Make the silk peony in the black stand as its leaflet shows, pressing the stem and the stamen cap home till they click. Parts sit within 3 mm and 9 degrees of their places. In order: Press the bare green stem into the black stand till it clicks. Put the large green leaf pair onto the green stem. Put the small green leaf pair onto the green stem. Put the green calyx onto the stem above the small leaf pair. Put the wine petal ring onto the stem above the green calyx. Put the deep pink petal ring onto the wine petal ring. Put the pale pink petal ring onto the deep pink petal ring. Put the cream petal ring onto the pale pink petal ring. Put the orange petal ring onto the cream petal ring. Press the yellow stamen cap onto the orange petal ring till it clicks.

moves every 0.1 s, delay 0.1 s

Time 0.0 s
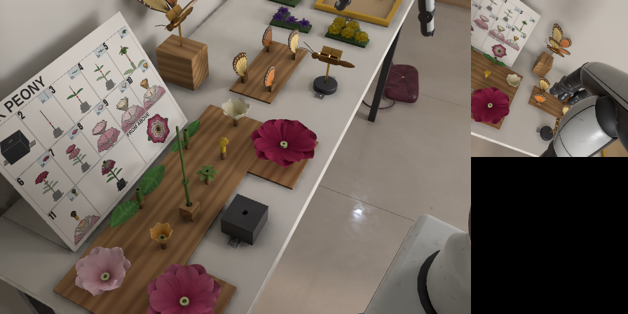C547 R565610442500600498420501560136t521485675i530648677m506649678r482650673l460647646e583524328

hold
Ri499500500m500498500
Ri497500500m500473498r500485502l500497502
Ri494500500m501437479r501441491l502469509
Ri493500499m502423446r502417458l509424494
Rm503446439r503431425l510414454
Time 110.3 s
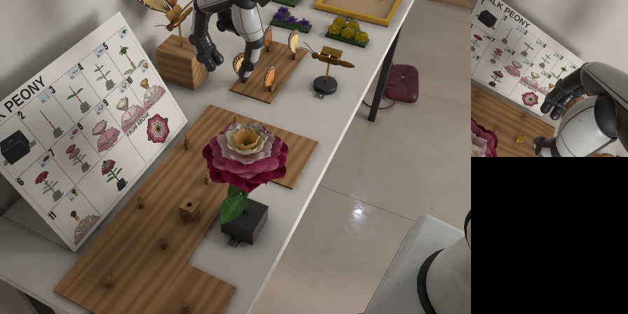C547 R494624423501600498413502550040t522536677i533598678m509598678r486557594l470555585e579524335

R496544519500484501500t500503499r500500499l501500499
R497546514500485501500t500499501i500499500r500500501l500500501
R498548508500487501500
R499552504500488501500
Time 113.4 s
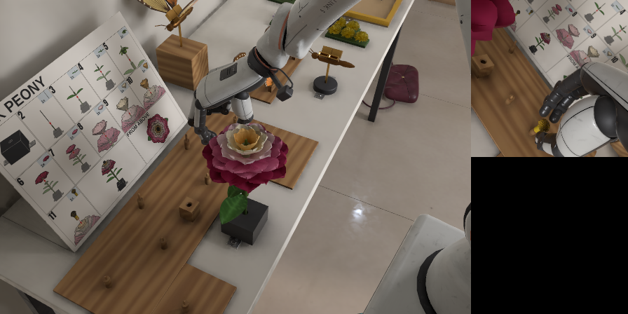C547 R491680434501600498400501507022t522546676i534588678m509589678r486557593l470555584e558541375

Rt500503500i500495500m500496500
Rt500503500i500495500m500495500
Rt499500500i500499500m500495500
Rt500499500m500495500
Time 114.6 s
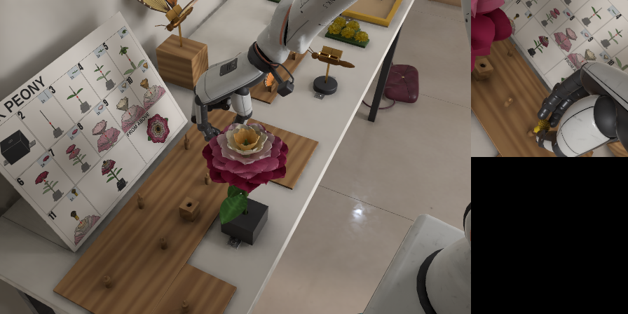C547 R491674434501600499400501507014t521547677i534584678m509582678r486558588l470557580e560538370

R501460495
R501452492t501504499r500501499
R502447490
R505445489
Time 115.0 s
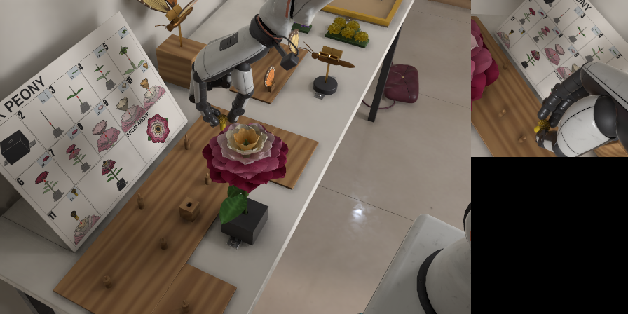C547 R492656431501600499400501507014t521547677i534584678m509582678r486558587l469557578e566531359

R505445488
R505447485
R506451480
R508454475
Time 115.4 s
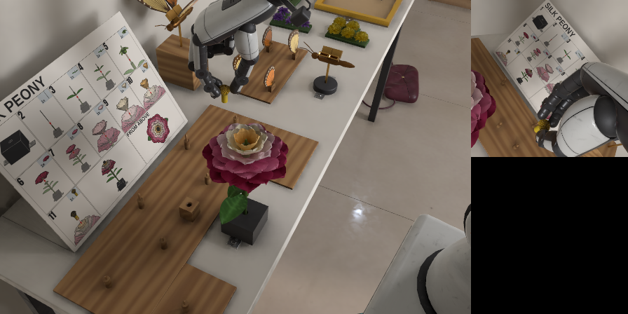C547 R493636426501600499400501507014t521548677i534584678m509582678r486559587l469557578e572527348

R509461465
R511471456
R513484449
R513493448
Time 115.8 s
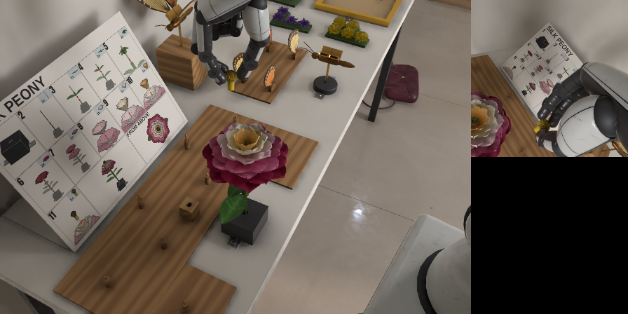C547 R498618409501600500400501507014t521548677i534584678m509582678r486559587l469557578e585524326

R511499451
R509503459
R506511474
R503516488
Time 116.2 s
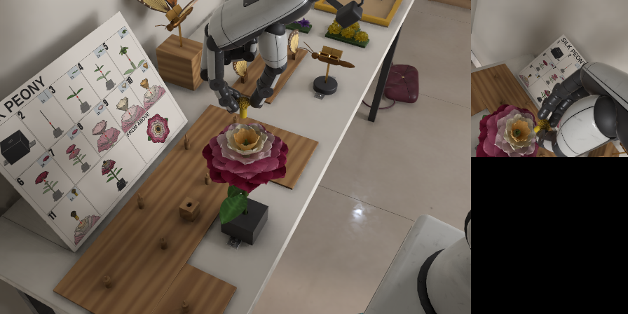C547 R502618392501600500400501507014t521548677i534584678m509582678r486559587l469557578e593525315

R501512496
hold
hold
hold
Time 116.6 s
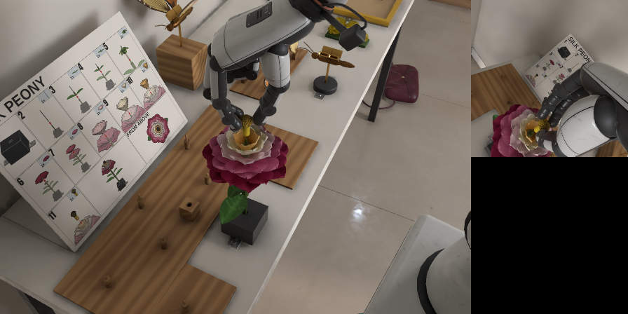C547 R502622388501600499400501507014t521548677i534584678m509582678r486559587l469557578e594525314

hold
hold
R500500501
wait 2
R501500500
Rt502504499
hold
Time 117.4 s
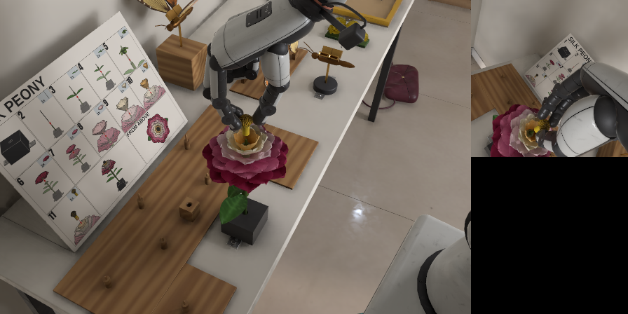C547 R502623388501600498400501507014t521548677i534584678m509582678r486559587l469557578e594525314

R500501500501500500500
R501503498504500500500
R501505497504500500500
R501506498
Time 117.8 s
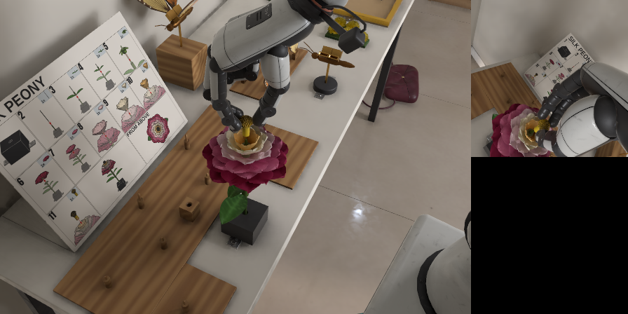C547 R502624388501600502400501507014t522548677i534584678m509582678r486559587l469557578e596526313

R501507500
R501508500
R500505500
hold
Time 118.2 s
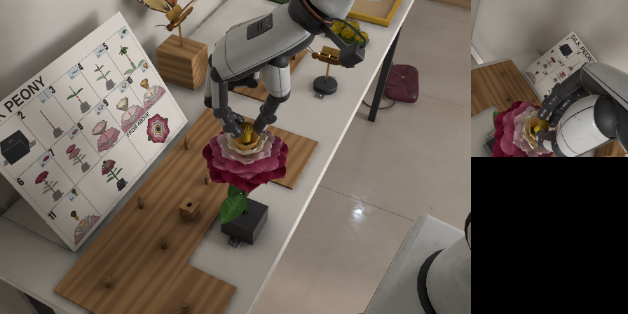C547 R502627388501600502400501507014t522548677i534584678m509582678r486559587l469557578e595525314

hold
hold
R501502500
R501505501
R501506501
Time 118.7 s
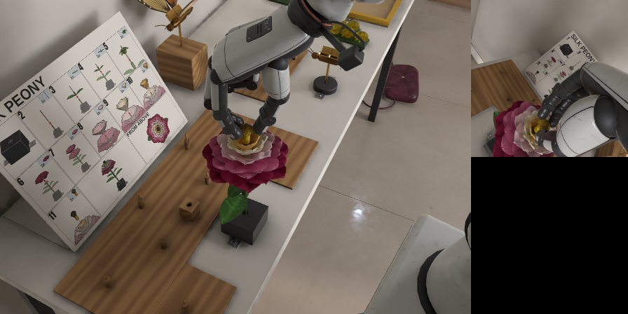C547 R502628388501600502400501507014t522548677i534584678m509582678r486559587l469557578e595525314

R501506501
R501504501
hold
hold
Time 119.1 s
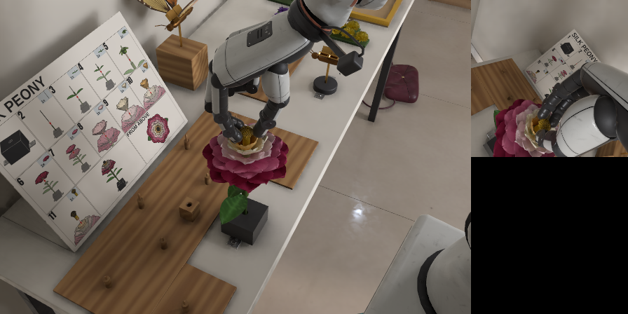C547 R502629388501600502400501507014t522548677i534584678m509582678r486559587l469557578e594525315

R501500500
R500498499
hold
hold
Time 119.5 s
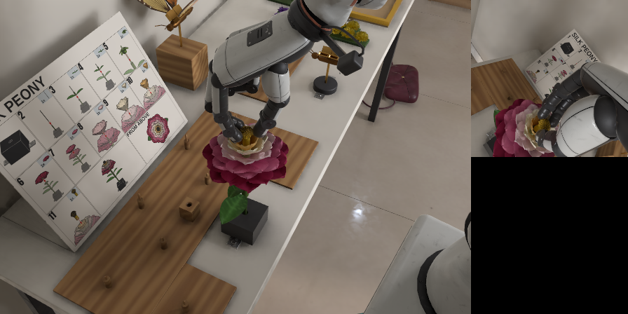C547 R502629388501600502400501507014t522548677i534584678m509582678r486559587l469557578e594525314

hold
Rt500502500i499498500m500499500
Rt500501500i500499500m500499500
Rt500499500i500501500m500501500
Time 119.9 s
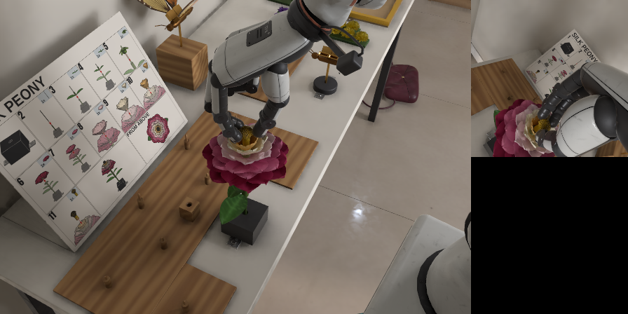C547 R502629388501600502400501507014t522547677i534584678m509582678r486559587l469557578e594525314

Rt500498500i500502500m500502500
Rt500498500i500503500m500503500
Rt500497500i500503500m500503500
Rt500492500i500508500m500510500r500499503l500500502
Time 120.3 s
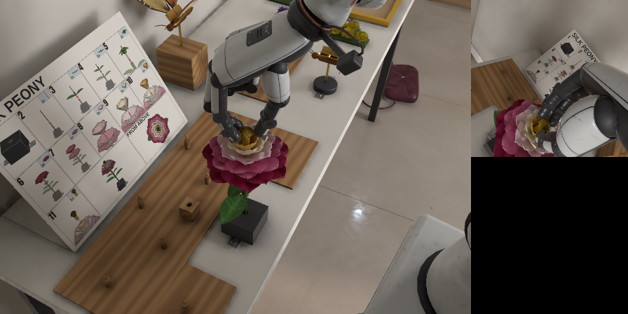C547 R502629388501600502400501507019t521545677i534587679m509584678r486559587l469557578e595525314

Rt500494500r500498504
Rr500498504l500500502
Rr500500503l500500502
Rr500500503l500500502
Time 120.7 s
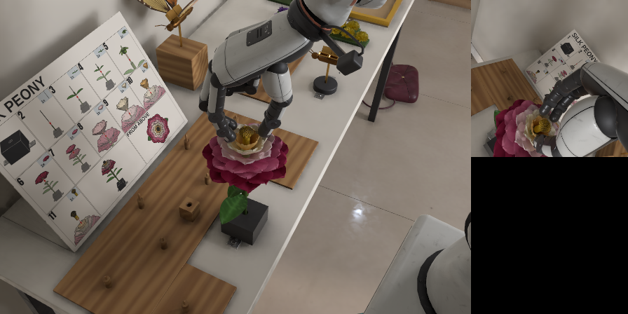C547 R502629388501600502400501507033t521539677i534594679m509594678r486557590l469557580e595525314

Rl500500502
Rl501500502
Rl501499501
Rl501499501
Rl500499501
hold
R501495501
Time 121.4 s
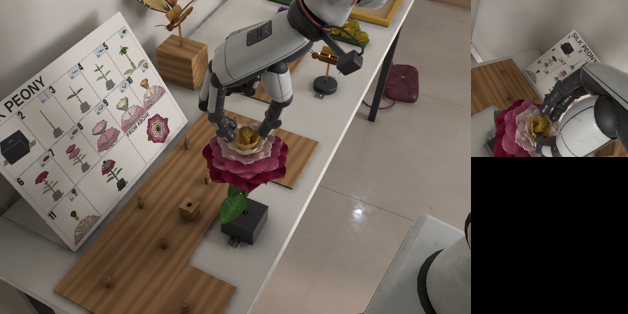C547 R502629388501600502400501507034t521538677i534594679m509594678r486557593l470556584e595525314

R501486501
R503476505
R505469510
R510469520500500500500
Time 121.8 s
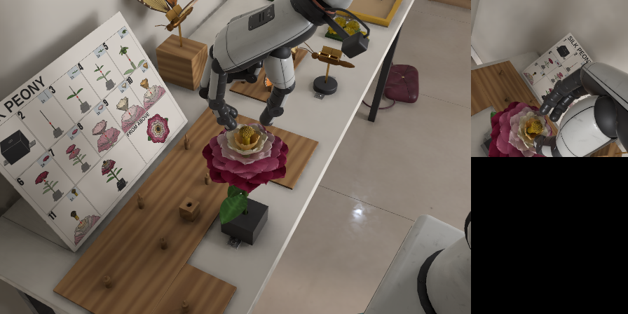C547 R503619390501600503400501507034t521539677i534594679m509594678r486557593l469556584e596526312

R516473531
R520478539
R520484539
R518488534
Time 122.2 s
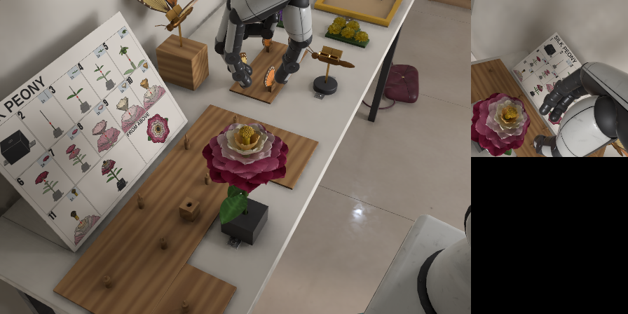C547 R511609405500600503400500507034t521539677i534594679m509594678r486557593l469556584e590525316

R514493525
R508497515
R503499506
hold
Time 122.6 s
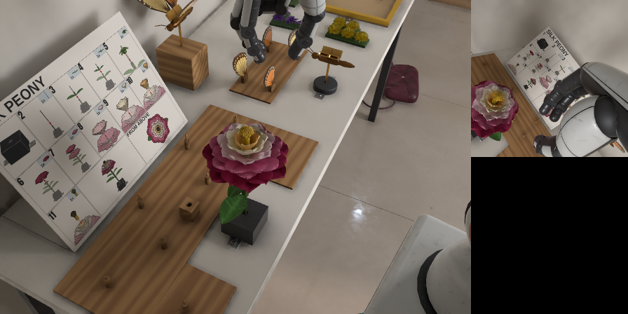C547 R515607412501600502400500507034t521539677i534594679m509594678r486557593l469556584e587524320

hold
hold
hold
hold
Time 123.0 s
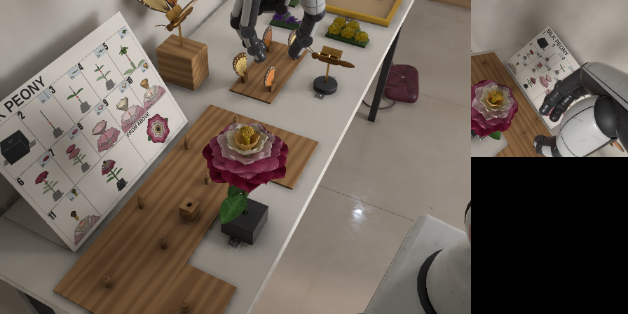C547 R515607412501600503400501507034t521539677i534594679m509594678r486557593l469556584e587524320

hold
hold
hold
hold
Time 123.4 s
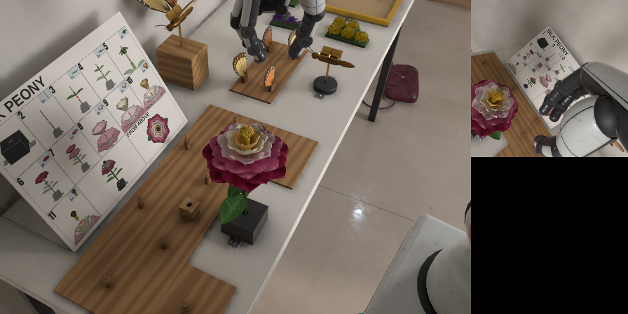C547 R515607412501600503400501507034t521539677i534594679m509594678r486557593l469556584e587524320

hold
hold
hold
hold
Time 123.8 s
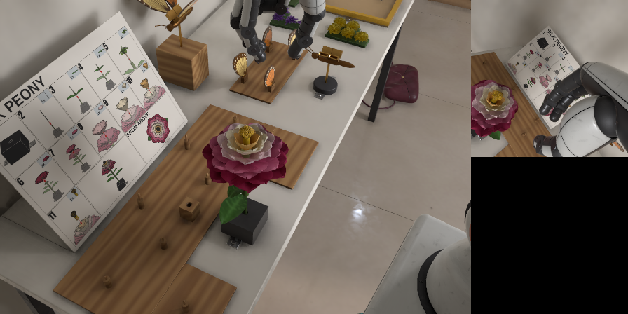C547 R515607412501600503400501507034t521539677i534594679m509594678r486557593l469556584e587524320

done
